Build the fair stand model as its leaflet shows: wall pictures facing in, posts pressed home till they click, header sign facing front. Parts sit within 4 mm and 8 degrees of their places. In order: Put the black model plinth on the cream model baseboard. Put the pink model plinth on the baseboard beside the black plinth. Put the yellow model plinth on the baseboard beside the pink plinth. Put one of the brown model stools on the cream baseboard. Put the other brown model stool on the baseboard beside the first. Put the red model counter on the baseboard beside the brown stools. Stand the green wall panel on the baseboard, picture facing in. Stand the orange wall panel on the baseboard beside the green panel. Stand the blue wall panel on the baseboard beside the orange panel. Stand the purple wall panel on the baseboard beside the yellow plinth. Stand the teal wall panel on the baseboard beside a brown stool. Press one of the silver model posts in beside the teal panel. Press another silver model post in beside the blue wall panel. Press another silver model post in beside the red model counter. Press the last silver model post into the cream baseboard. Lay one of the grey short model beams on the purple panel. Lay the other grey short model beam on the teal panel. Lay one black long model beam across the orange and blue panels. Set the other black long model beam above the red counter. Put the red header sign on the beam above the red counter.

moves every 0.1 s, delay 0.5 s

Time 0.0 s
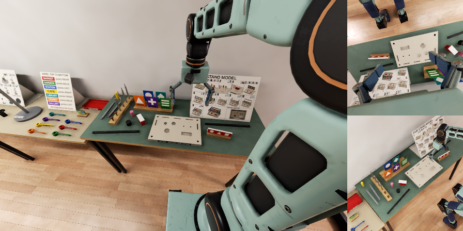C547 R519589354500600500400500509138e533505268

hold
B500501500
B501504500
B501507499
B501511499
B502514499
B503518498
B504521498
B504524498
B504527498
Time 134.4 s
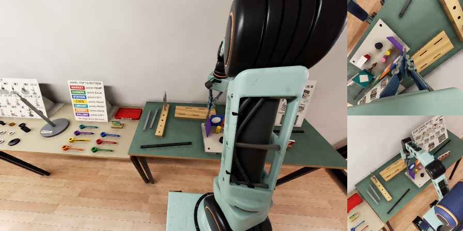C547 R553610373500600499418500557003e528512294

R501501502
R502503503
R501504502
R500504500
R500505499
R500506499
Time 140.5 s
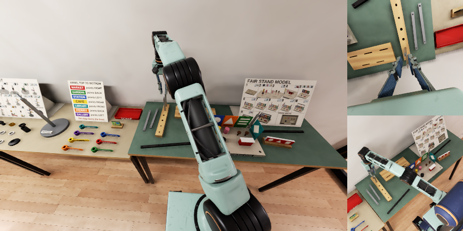C547 R486608411501600500400501509021e506543325

hold
R500500500500500500479
hold
hold
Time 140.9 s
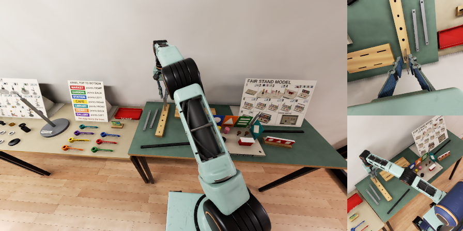C547 R486617411501600499400501509021e505543325

hold
hold
hold
R500499500
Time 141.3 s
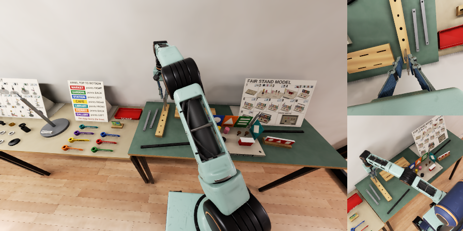C547 R486617411501600499400501509021e505543325

R500493500
R500485500
R500481499
R501483499
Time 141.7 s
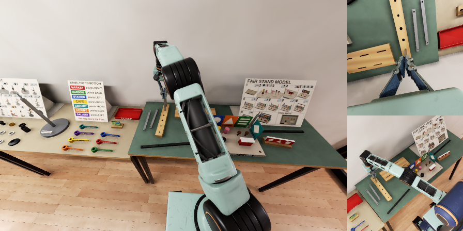C547 R486617411500600499400500509004e505543325

R501489500
hold
hold
hold
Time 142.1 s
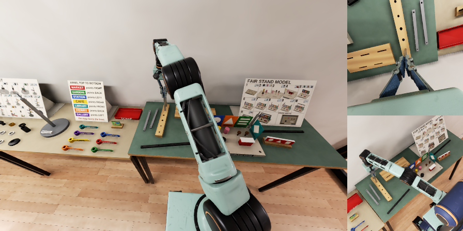C547 R486614411500600500400500509003e505542325

R502491498
R505482495
R515475488
R525475481
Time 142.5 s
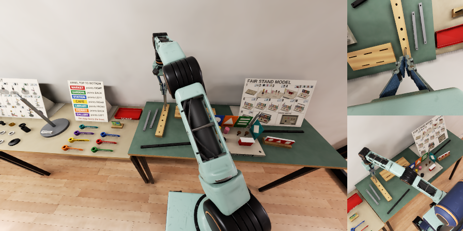C547 R486609411500600500400500509003e506542325

R533475474e511465470
R538477468e514464465
R543481466e518467464
R548484465
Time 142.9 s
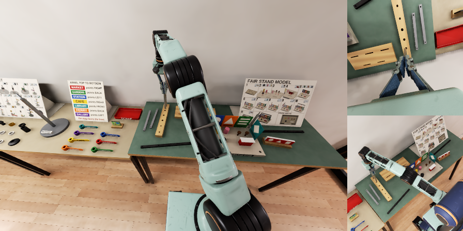C547 R487606409500600500400500509003e507540324

R549484464
R551483464
R551484465
R551486467
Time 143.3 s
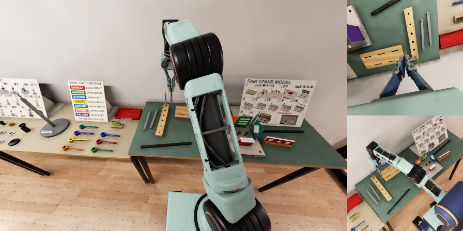C547 R500595399500600500400500509003e512525311

R551489467
R551492467
R554497469
R556501471
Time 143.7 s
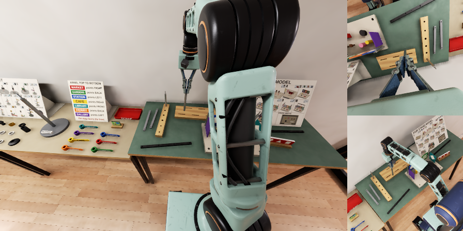C547 R521588383500600501400500509003e522513294

R555504473
R555505472
R554508473
R555511473
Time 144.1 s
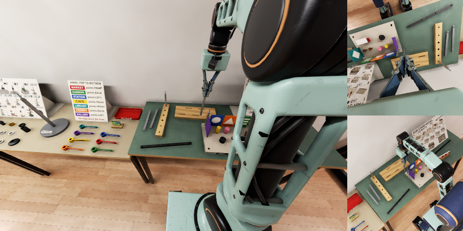C547 R543583368500600500400500509003e530507280

R556513473
R557515473
R554518473
R552521472499500499500
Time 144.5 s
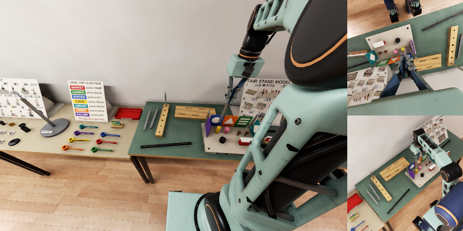C547 R567585355500600500400500509003e536505273

R548523473
R547527474
R537528480e511507522
R528529485
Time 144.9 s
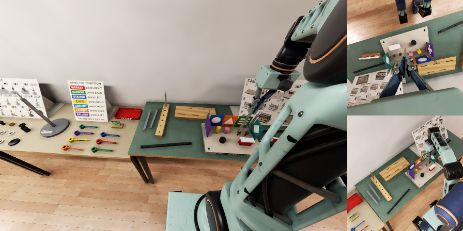C547 R591590343500600500400500509003e539505273

R514525492
R505519496
R500510499
hold
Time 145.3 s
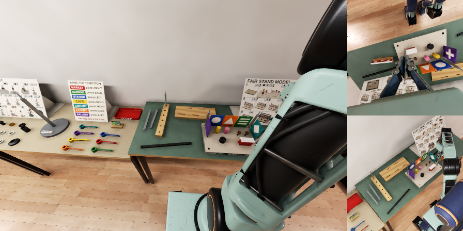C547 R612601331500600499400500509003e545508281

hold
hold
hold
hold
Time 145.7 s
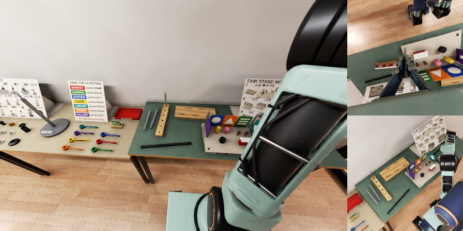C547 R620612326500600499400500509003e548510287

R500500501
R500500502
R500501502
R500503500
R500505499
R500505499
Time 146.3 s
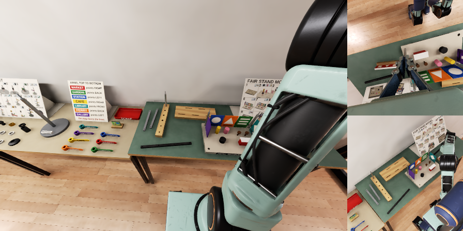C547 R620612326500600499400501509003e548510287

hold
hold
R500500500
hold
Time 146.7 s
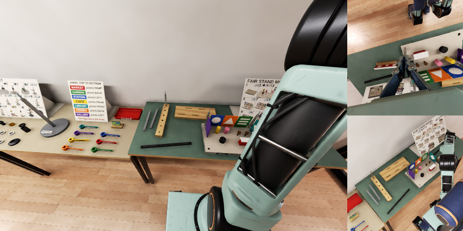C547 R620613326500600499400501509003e548511288

R500501500
R500504500
R500508500
R500510499
R500510499
hold
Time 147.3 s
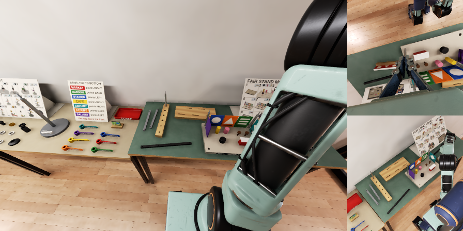C547 R620614326500600499400501509003e548511288

R500508500
hold
hold
R500504500
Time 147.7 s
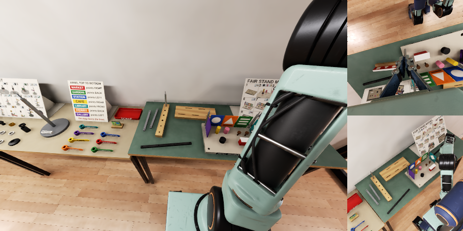C547 R620617326501600499400501509003e549511289

R500500500
hold
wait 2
R501501500500500500514
hold
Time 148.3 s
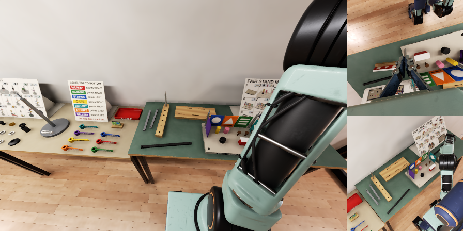C547 R620617326501600499400501509003e549511289

hold
hold
hold
hold
R500490500
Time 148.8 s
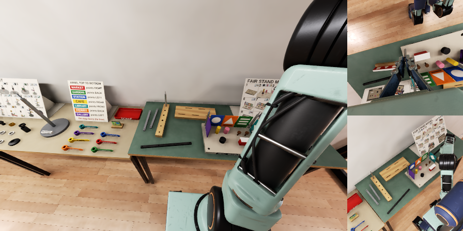C547 R620617326500600499400501509012e549511289

R499480501
R497473503500500500504
R493472507
R481476514501500500500
R468481521501500500497
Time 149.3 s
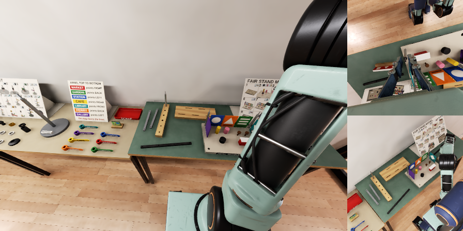C547 R620617326500600499400500509020e549511289

R457487531502500500500
R451491538502500500500
R448495541503500501500
R447497540504500501500
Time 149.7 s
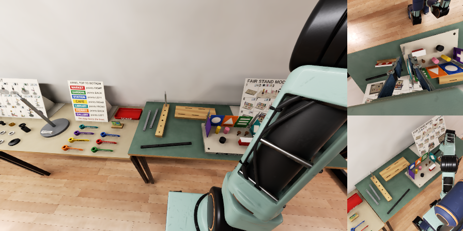C547 R618606328501600499400501509024e547509285

R447499539504500500500
R445500541504500500500
R447500540504500501500
R449499537504500501500
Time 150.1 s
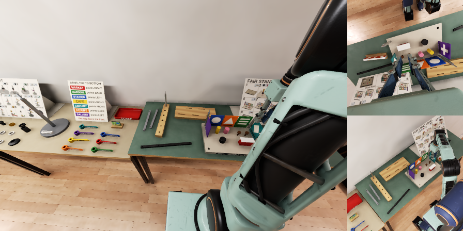C547 R599600343501600502400501509021e541507279

R448499536505499500500
R447498536505499500500e484504510
R447498534505500501500
R447498533505500500500
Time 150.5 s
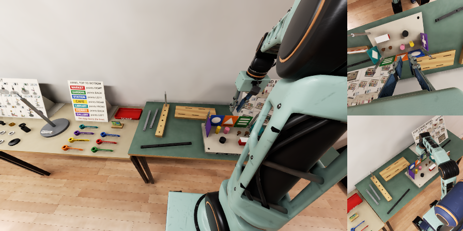C547 R576600361502600508400501509021e537507279

R445497534505500500500
R445498535505500500500
R444499536505500501500
R446500535505500501500
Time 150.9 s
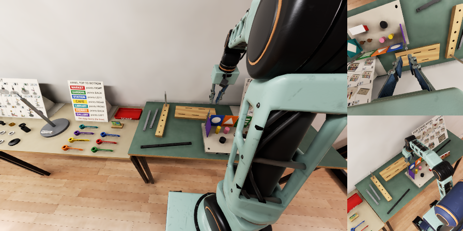C547 R553599377502599514400501509021e531508283

R448500535504500500500
R449500536504499500500
R449504538504499500500
R451509537504500500500
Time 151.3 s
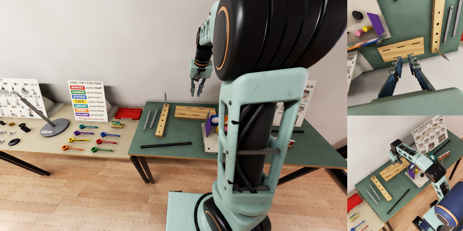C547 R530598392503598520400501509021e524511290

R456513532
R464515525503500501500
R477516516
R488515509
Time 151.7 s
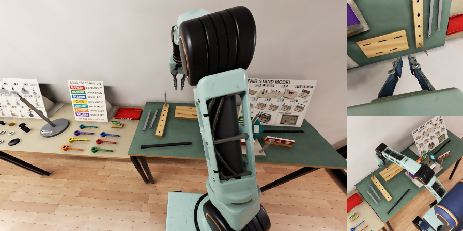C547 R505598410503597526400501509021e512521305

R497508504
R500502501
hold
hold
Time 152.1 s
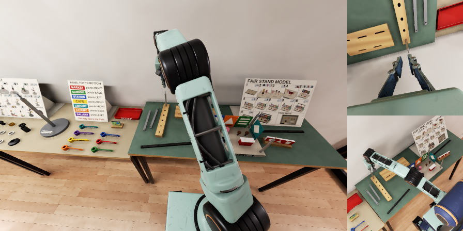C547 R489605421503596528400500509021e504532315

R500511500e495502500
R499522501
R499525500
R500519499
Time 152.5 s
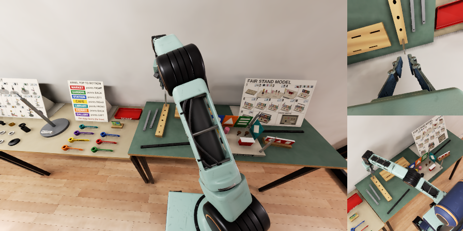C547 R488607422503596529400500509021e504533316

R501510499
R500504500
hold
R500500500500500500479
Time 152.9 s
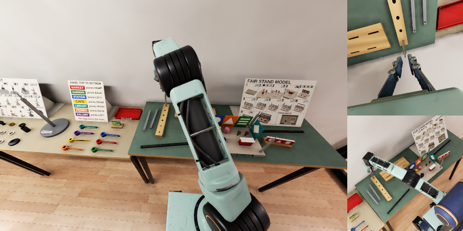C547 R488613422503596529400500509021e503534316

hold
hold
hold
hold
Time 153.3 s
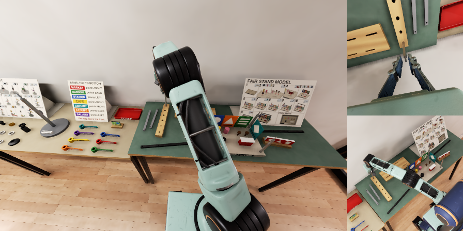C547 R488617422502596529400500509021e502535316

hold
R500498500
R500492500
R501485500
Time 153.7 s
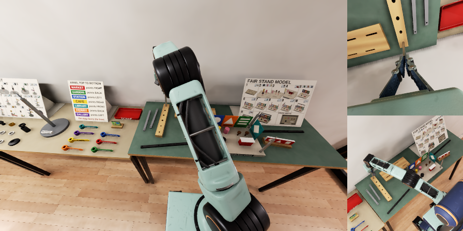C547 R488617422502596529400500509004e502535316

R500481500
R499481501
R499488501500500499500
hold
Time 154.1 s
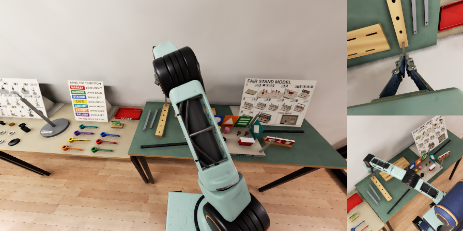C547 R488616422502596529400500509003e502535316

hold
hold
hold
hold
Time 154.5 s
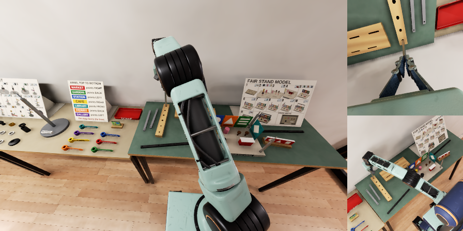C547 R487609422503596529400500509005e503533316

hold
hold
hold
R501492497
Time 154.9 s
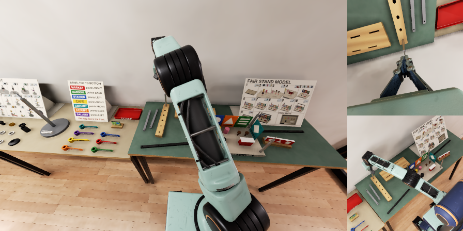C547 R487608422503596529400500509000e503534316

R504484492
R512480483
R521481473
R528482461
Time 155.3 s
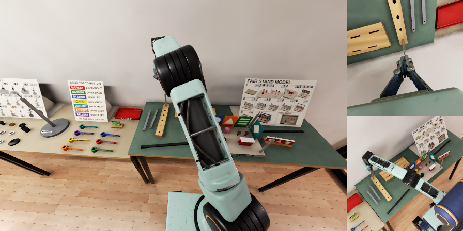C547 R487608422503596529400500509000e503534316

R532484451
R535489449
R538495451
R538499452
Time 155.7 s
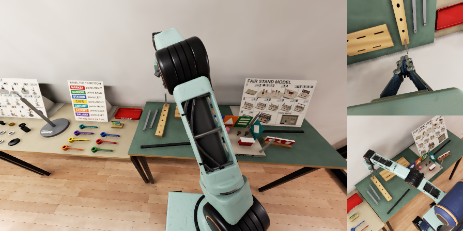C547 R491602417503596529400500509000e504529311

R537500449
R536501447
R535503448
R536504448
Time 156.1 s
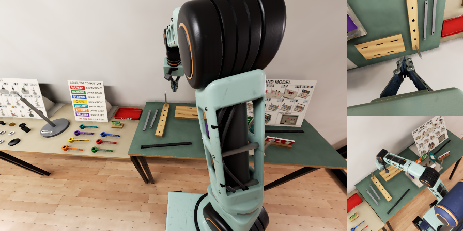C547 R505596397503595530400500509000e514514292

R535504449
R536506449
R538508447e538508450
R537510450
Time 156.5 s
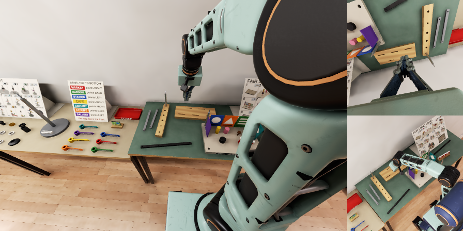C547 R520597374503595530400500509000e528505272

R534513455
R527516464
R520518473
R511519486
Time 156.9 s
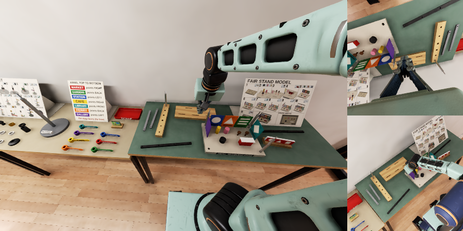C547 R535599351502595530400500509000e544505250

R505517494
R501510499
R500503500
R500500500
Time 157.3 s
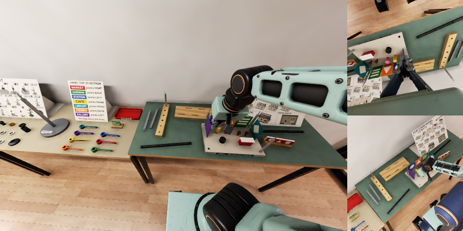C547 R548606333502595530400500509000e556510230

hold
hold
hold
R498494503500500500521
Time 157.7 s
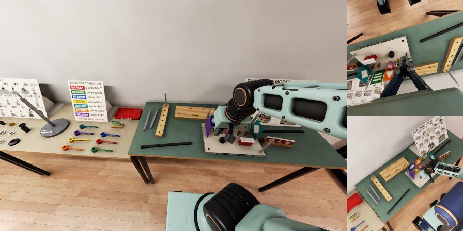C547 R550611330503596529400500509000e556511229

R494487508
R487484517
R479484525
R472485536
R468487544
R466490548
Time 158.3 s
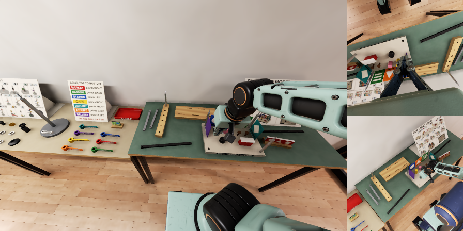C547 R550610331503596529400500509000e556511229

R465492549
R465495550
R465497553501500501500
R465498554
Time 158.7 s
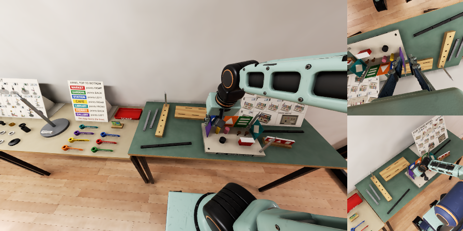C547 R541603341503596529400501509021e551507239

R466498553
R468498552e464515544
R469498553e466519543
R467500553e469524544
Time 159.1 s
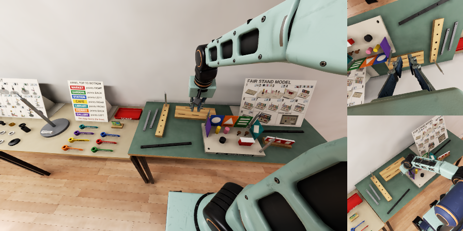C547 R527600363504596528400501509021e537504261

R466504551
R466505549
R468506546
R472510538
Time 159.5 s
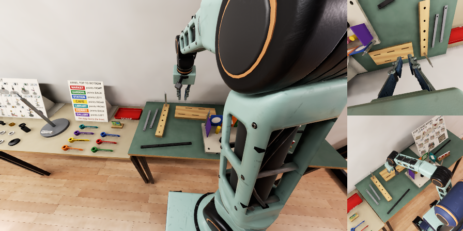C547 R512599386503596528400501509021e520509282

R478513530
R486514520
R493513511
R498508504
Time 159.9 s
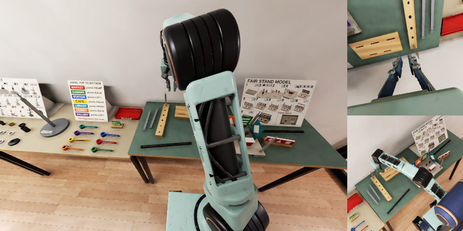C547 R497600408503596528400501509021e508521302

hold
hold
hold
R501510500
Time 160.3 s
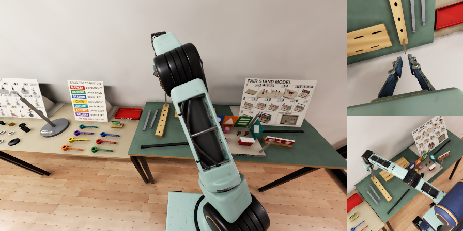C547 R488605421503596528400501509021e503533315

R501520499
R501522499
R501517499
R501510499
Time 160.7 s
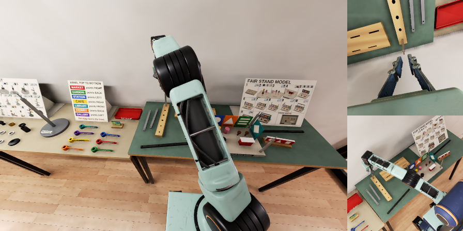C547 R487607422503596529400500509021e502534316

R501504500
hold
hold
R500500500500500500479
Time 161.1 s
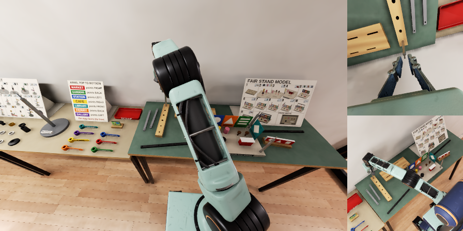C547 R487614422503596529400500509021e502535316

hold
hold
hold
hold
